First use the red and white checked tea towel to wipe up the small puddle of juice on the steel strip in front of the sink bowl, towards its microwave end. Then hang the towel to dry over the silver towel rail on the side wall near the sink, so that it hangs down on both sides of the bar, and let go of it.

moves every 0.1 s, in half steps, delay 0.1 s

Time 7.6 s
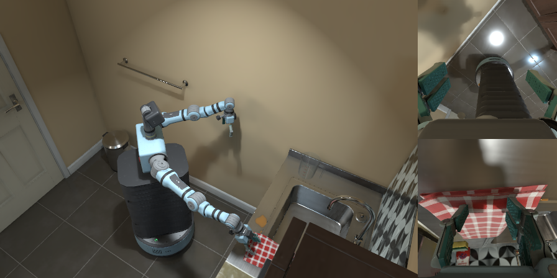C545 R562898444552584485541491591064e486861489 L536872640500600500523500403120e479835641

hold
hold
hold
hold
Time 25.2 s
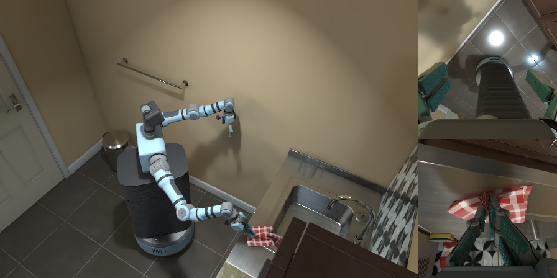C545 R559897460558580482533498594005e472876481 L536872640501600499524499403120e479834641

R490418545533508499500 L526520459477478493500e510528507
R484406558534508497500 L520520467476478496496e499510508
R478404567533510494500 L512518472474478500500e500510511
R478410569535510493500 L505512472473478502500e507522509
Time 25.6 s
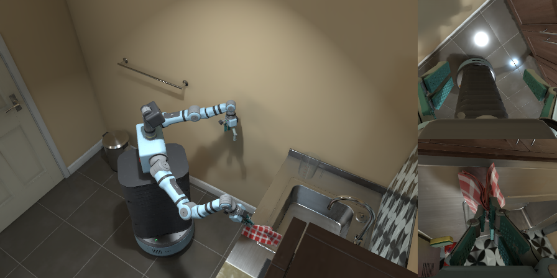C545 R556880470558581496539477589005e475870481 L541877632505599484538483409113e480836641

R475420570537510494500 L501512466474478506500e508524508
R474434572539510499500 L498512464474478511496e507520509
R472450571540510504500 L495510465475480513500e501516507
R473468573539508506500 L490510467474482515500e501522507
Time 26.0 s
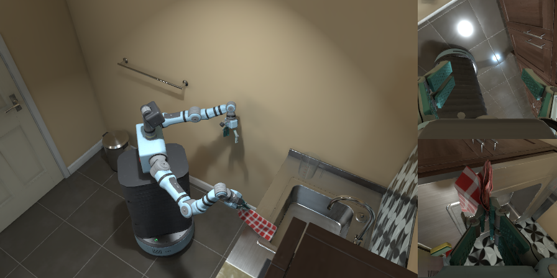C545 R551865485560579511545455577005e478866482 L541879625503595467553471420109e481840643

R474482576537508509500 L490508468476482516500e501522507
R480496574537506516500 L489508469476482516496e505518504
R483508571535504519500 L490506467475482518500e502520505
R486520570535504521500 L489508469477482519500e506528507
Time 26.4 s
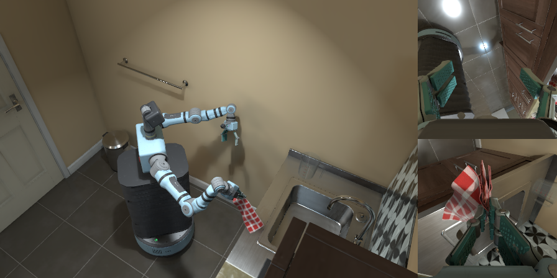C545 R546862501555579527553441561005e479866483 L539881618498588452566465434105e481844644

R487522568534506523500 L492504473477482519500e501532507
R487526568533506525500 L490506472475482518496
R488526564530504526500 L492504473475484518500
R487530562528504527500 L492506473475484518500
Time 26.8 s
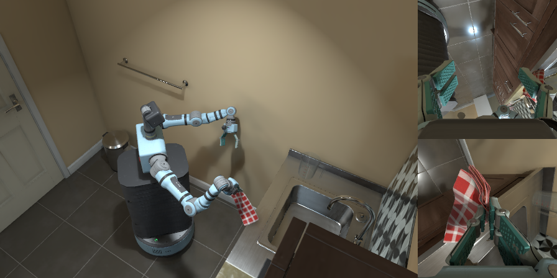C545 R544868515544579543566439545005e482869486 L537882612495578438579465449101e482851645

R487530562527504529500 L494506474475484518497
R487528562527504529500 L493506475475484518495
R486526564527506529500 L490506476475484518500
R486522564525506528500 L490506476475484518500
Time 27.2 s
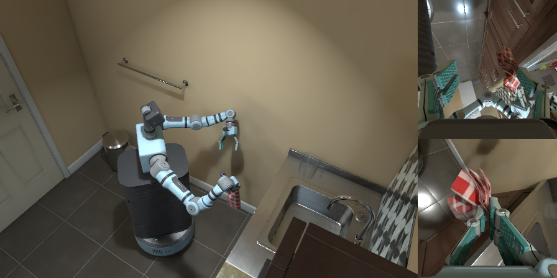C545 R541874528529577556579447532005e485875491 L536884607494566425588469465096e482860646

R485518565524506530500 L490506476475484518500
R485516565524506532500 L490506478473484517496
R485514567524508532500 L489506480473484517500
R485510567522508531500 L488506482473486517500
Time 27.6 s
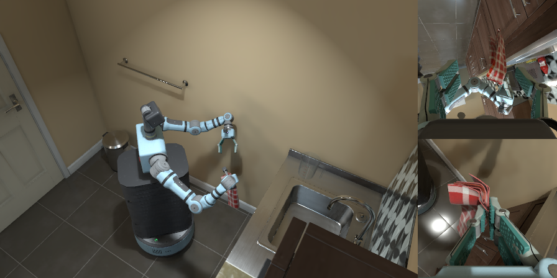C545 R538878542516572567590461520005e487880497 L534885602497552414595475481092e480872646

R483508571524508532500 L485504483473486519500
R484506569522506531500 L485502485473486519496
R484506569522506531500 L487504486474488520500
R484506569522506531500 L488504486474488520500
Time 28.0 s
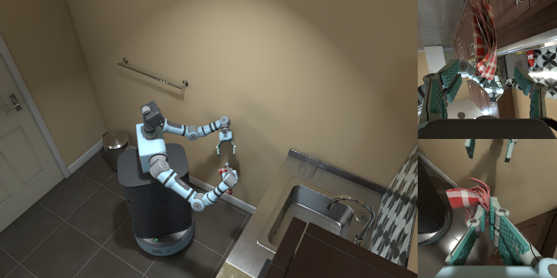C545 R534880556504564577597480511005e490886505 L532886598501535406599486496088e475884645

R485512567524506532500 L490504487474488520500
R488516560522506531500 L492502488475488518500
R492510536513504521500 L496502494485494511500
R496502514 L499500497494498504503
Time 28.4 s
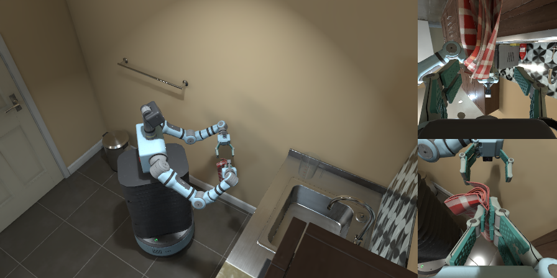C545 R532883569495552585600501506005e490892512 L530886596506519402600499506088e470893644

R500500500 L498500499
L498500499500500500496
hold
hold
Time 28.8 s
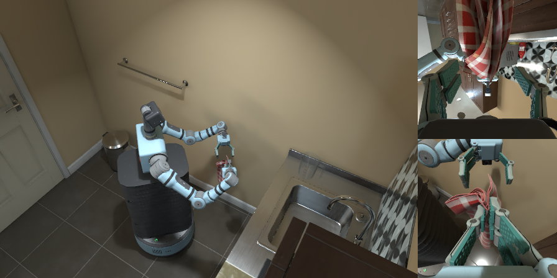C545 R531883570495551586600502505005e489893513 L530886595506518402600500506086e470895644

hold
hold
hold
hold
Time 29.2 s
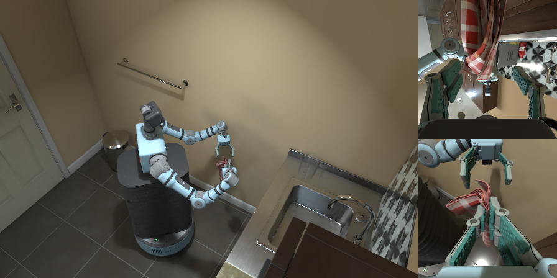C545 R531883570495551586600502505005e489893513 L530886595506518402600500506086e470894644

hold
hold
hold
hold
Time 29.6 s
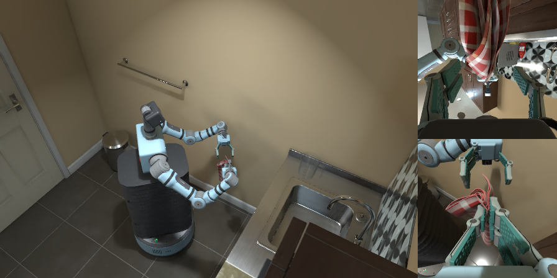C545 R531883570495551586600502505005e489893513 L530886595506518402600500506086e470894644

hold
hold
hold
hold
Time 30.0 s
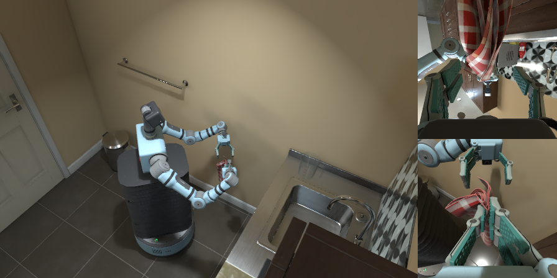C545 R531883570495551586600502505005e489893513 L530886595506518402600500506086e470894644

hold
hold
hold
hold
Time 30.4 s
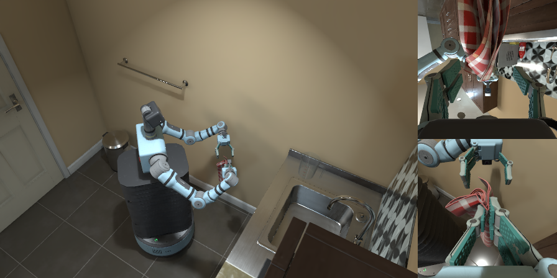C545 R531883570495551586600502505005e489893513 L530886595506518402600500506086e470894644

hold
hold
hold
hold
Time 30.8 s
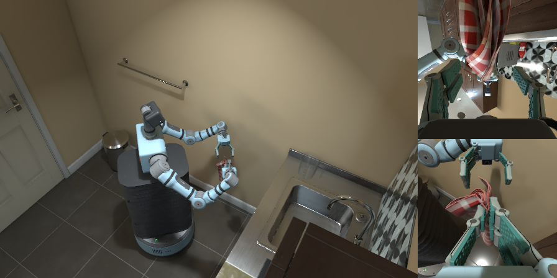C545 R531883570495551586600502505005e489893513 L530886595506518402600500506086e470894644

hold
hold
hold
hold
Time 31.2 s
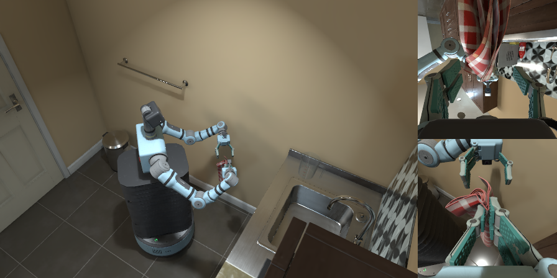C545 R531883570495551586600502505005e489893513 L530886595506518402600500506086e470894644

hold
hold
hold
hold
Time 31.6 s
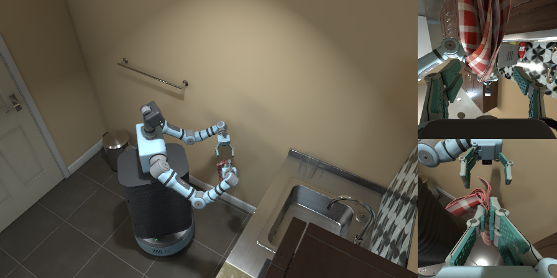C545 R531883570495551586600502505005e489893513 L530886595506518402600500506086e470894644

hold
hold
hold
hold
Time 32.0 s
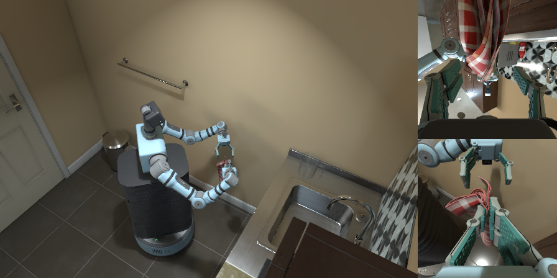C545 R531883570495551586600502505005e489893513 L530886595506518402600500506086e470894644

R500496506 L499502497500500500534
R500492511 L499504491503500499500
R499488517 L498506484506500500500
R497484523 L496508479508500501500
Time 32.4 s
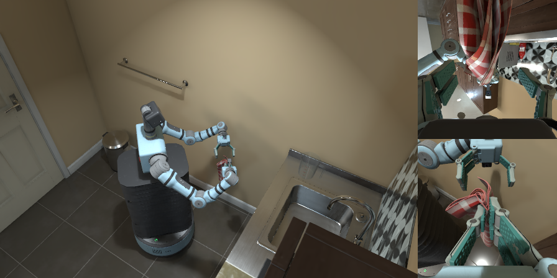C545 R532882571495551586600502505005e490893514 L530887594506519402600500506109e470895644

R497482527 L496510474511500500500
R498484525 L496512474511500500500
R499486519 L495510476511500500500
R498490514 L495510476
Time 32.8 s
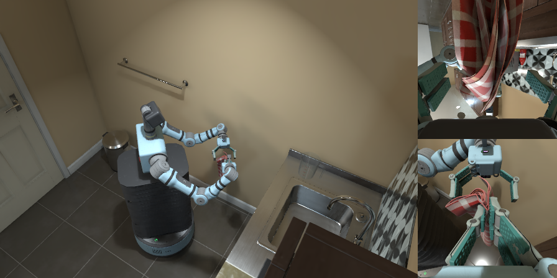C545 R531879577495551586600502505005e492892519 L529889589506526404600500506120e470895639

L497506481
R499498502 L498504488502500501500
L498502495
hold
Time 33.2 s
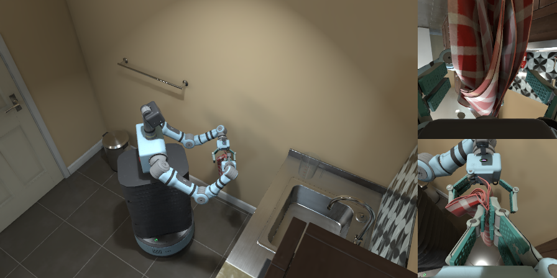C545 R531878578495551586600502505005e493892521 L529891586506529404600500506120e469895636

hold
L500500500500500500470
hold
hold
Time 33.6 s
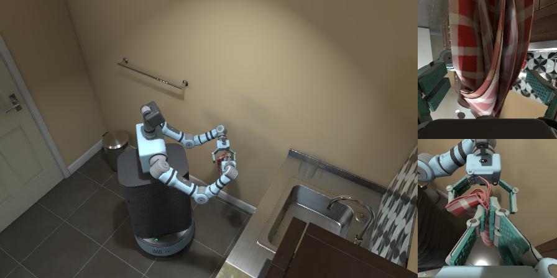C545 R531878578495551586600502505005e493892520 L529891585506529404600500506117e469895636

hold
hold
hold
L500500500500500500470
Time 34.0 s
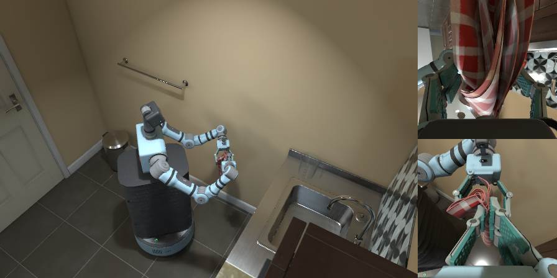C545 R531878578495551586600502505005e493892520 L529891585506529404600500506090e469895636

L502500501
L502500501500500500460
L504498500500500500460
L504498500500500500460
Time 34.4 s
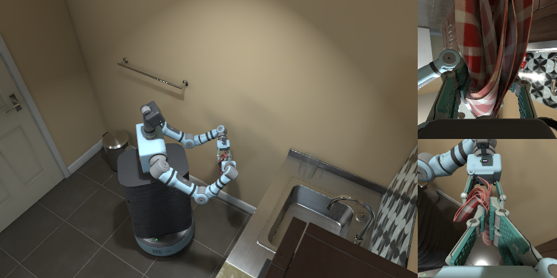C545 R531878578495551586600502505005e493892520 L529891585506529404600500506047e469895636

L503500499500500500490
L502500501500500500490
L502500501500500500490
L502500501501500498490
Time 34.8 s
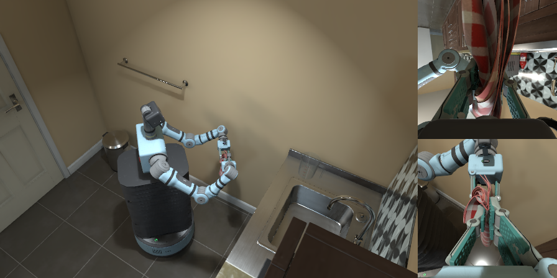C545 R531878578495551586600502505005e493892520 L530891585505529404600500506024e470894636

L500500500501500498491
L501498498500500500491
L501500498500500500491
L500500500500500500495
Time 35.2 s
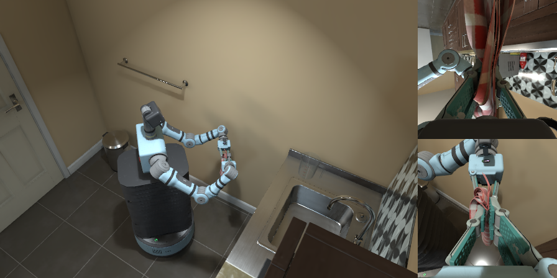C545 R531878578495551586600502505005e493892520 L530891585505529404600500506008e470894636

hold
hold
hold
hold
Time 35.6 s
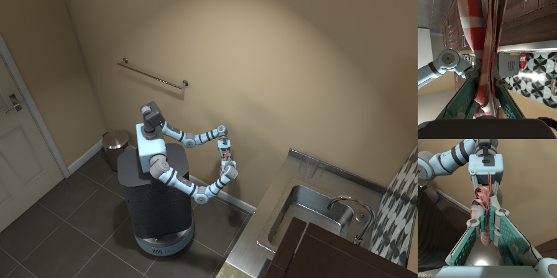C545 R531878578495551586600502505005e493892520 L530891585505529405600500506006e470894636

hold
hold
hold
hold
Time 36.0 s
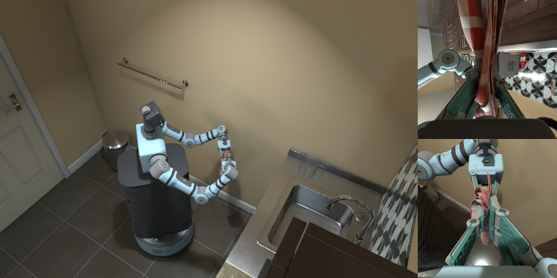C545 R531878578495551586600502505005e493892520 L530891585505529405600500506006e470894636

hold
hold
hold
hold
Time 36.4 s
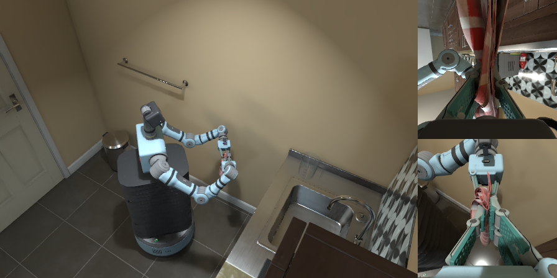C545 R531878578495551586600502505005e493892520 L530891585505529405600500506006e470894636

E502497
E514481
E536452
E562417
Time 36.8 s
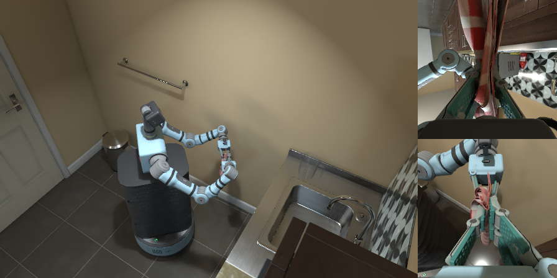C545 R531878578495551586600502505005e493892520 L530891585505529405600500506006e470894636

E585386
E599366
E605359
E598368
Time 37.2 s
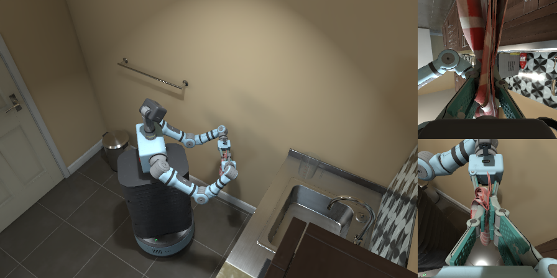C545 R531878578495551586600502505005e493892520 L530891585505529405600500506006e470894636

E583389
E557423
hold
hold
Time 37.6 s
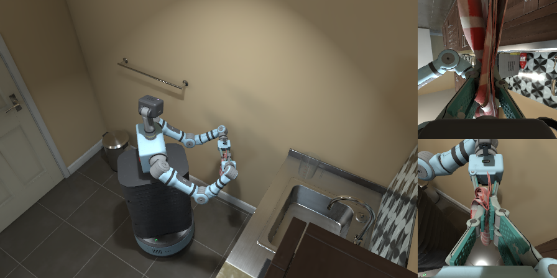C545 R531878578495551586600502505005e493892520 L530891585505529405600500506006e470894636

hold
hold
hold
hold
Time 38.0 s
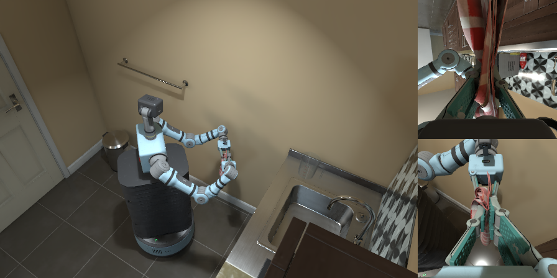C545 R531878578495551586600502505005e493892520 L530891585505529405600500506006e470894636

hold
hold
hold
hold
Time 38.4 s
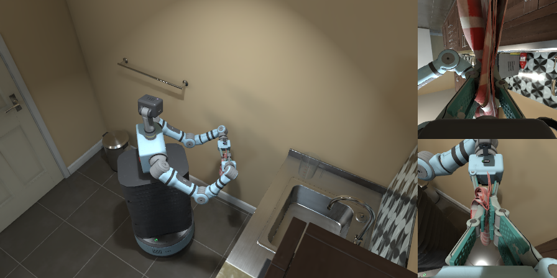C545 R531878578495551586600502505005e493892520 L530891585505529405600500506006e470894636

hold
R499498498500500500540
R499498498500500500540
R497496495500500500540
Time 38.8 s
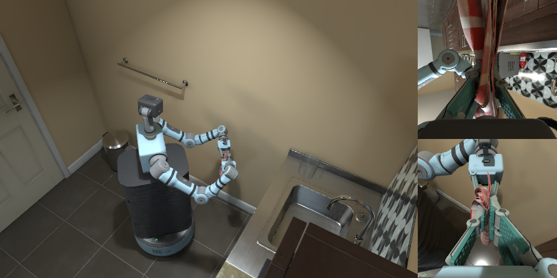C545 R531878578495551586600502505005e493892520 L530891585505529405600500506006e470894636

R497494488500500500540 L501500502502500499500
R496486473500500500540 L503502512508508489500
R493480461503500501531 L507502523518516481500
R483476450 L512498530522520476500
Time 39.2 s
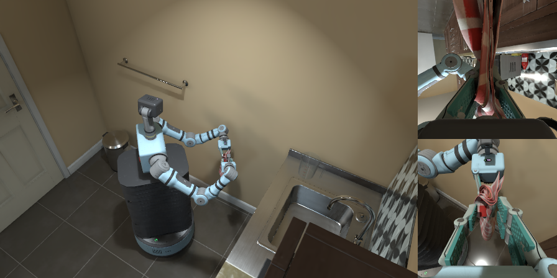C545 R530876574495551586600501505044e493891518 L530891587503533406600495502006e471892637

R471476443500498500500 L515492533523520474500
R459480444 L515484533524518471500
R456488452 L516478530524516471500
R469492472 L519476531524516471500
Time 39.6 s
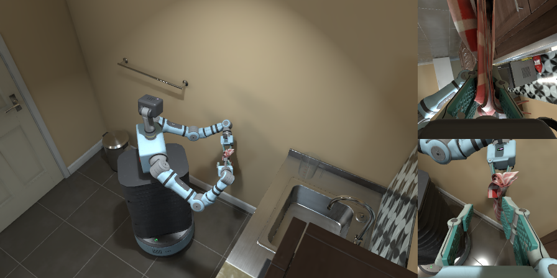C545 R524872562496551586600501504048e489887505 L534889594498548412596477485006e477881641

R489498490 L519478531524514471500
L520480533524514471500
L519482531525516473500
L516482530527516472500
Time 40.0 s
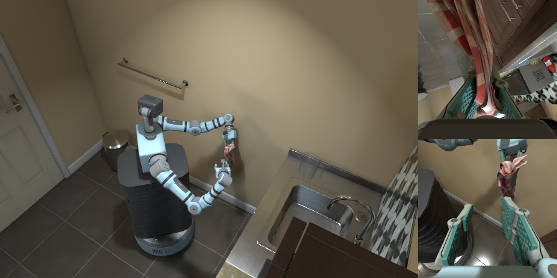C545 R522871560495551586600502505048e485886499 L538885600500562422587462470006e480870643

L515484528527516472500
L515488528525516473500
L514490529526516475500
L514492531526518475500
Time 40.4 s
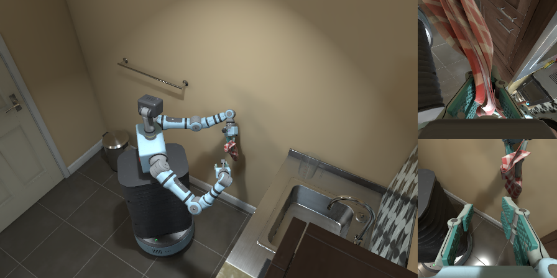C545 R522871560494551586600502505048e486886499 L541882607505576436572453450006e482859643

L515494533526518475500
L513494532527518477500
L513492532529520478500
L511494532528522480500
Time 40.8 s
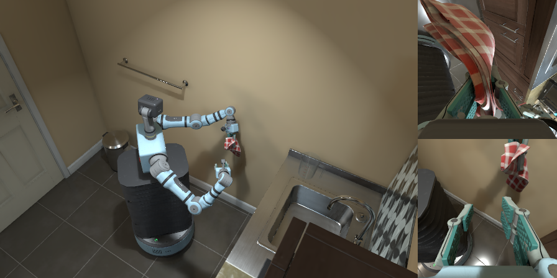C545 R522871560494551586600502505048e486886499 L544881613510585448558452434006e482855643

L512492534528522480500
L512490534528522480500
L508490532525522482500
L505494520517514490500
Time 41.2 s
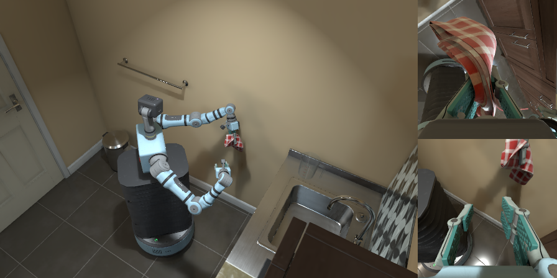C545 R522871560494551586600502505048e486886499 L546879620515592464539460417006e482850642

L502498508507506497500
L500500500
hold
hold
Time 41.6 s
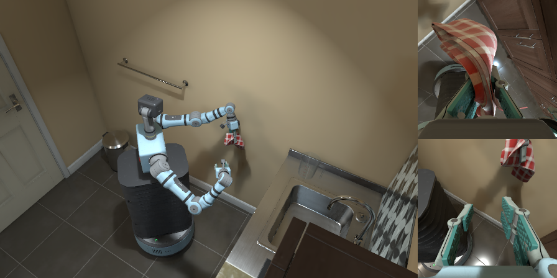C545 R522871560494551586600502505048e486886499 L547879622517593467534464413006e482849642

hold
hold
hold
hold
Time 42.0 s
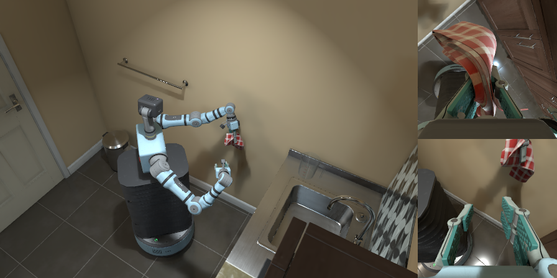C545 R522871560494551586600502505048e486886499 L547879622517593467534464413006e482849641

hold
hold
hold
hold
